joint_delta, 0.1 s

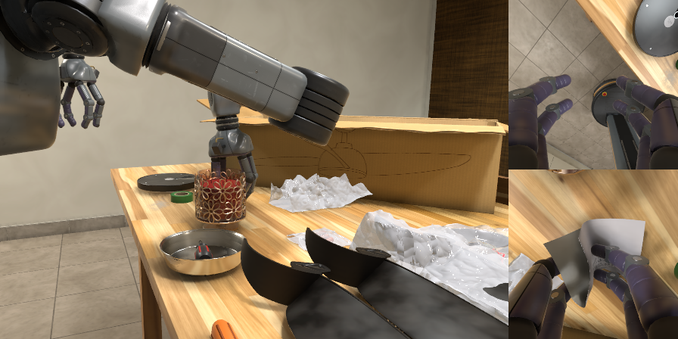R joints 54 48 -59 96 -119 99 125, 585 -209 27, 1 -13 -99, -8 99 -13, 0, tips 22 -12 177, 22 6 177, -22 8 175, -22 -10 178. L joints 122 68 -116 121 102 -88 140, 559 290 211, 0 0 -100, 0 -100 0, 69, tips 22 44 176, 22 -44 176, -22 -44 176, -22 44 176. Torso joints 541. Camera -379 -660 296, 91 38 -18, 39 -92 0

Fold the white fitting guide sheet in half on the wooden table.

R525467463497440550527500t500525488i500466481m500471484r500535480 L500498500499501500500501t500500500i500500500m500500500r500500500
